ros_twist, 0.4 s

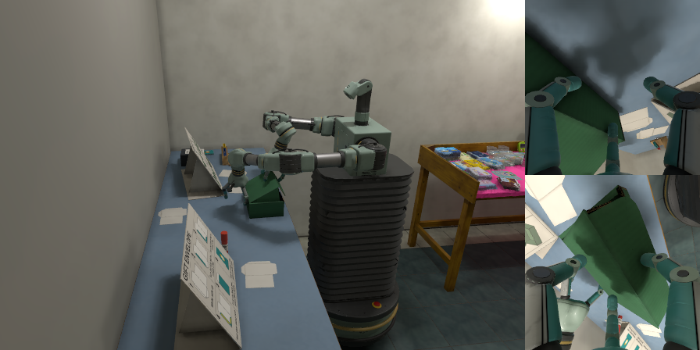R 452 -30 144, 33 0 -94, -48 86 -17, 86, tips 0 -50 147, 46 27 146, -43 25 146. L 606 -9 59, 0 -31 -95, 100 -2 0, 99, tips 0 58 147, 51 -28 147, -50 -28 147. Base. Camera 710 1680 896, -12 -91 -40, -99 13 0

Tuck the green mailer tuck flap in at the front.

right_twist: {linear: {x: 0.008, y: -0.001, z: -0.013}, angular: {x: 0.00, y: -0.02, z: 0.00}}
right_gripper: {position: 0.072}
right_thumb: {thumb_x: 0.000, thumb_y: 0.000, thumb_z: 0.000}
right_index: {index_x: -0.008, index_y: -0.004, index_z: 0.001}
right_middle: {middle_x: 0.000, middle_y: 0.000, middle_z: 0.000}
left_twist: {linear: {x: 0.000, y: 0.000, z: 0.000}, angular: {x: 0.00, y: 0.00, z: 0.00}}
left_gripper: {position: 0.100}
left_thumb: {thumb_x: 0.000, thumb_y: 0.000, thumb_z: 0.000}
left_index: {index_x: 0.000, index_y: 0.000, index_z: 0.000}
left_middle: {middle_x: 0.000, middle_y: 0.000, middle_z: 0.000}
cmd_vel: {linear: {x: 0.000, y: 0.000}, angular: {z: 0.000}}
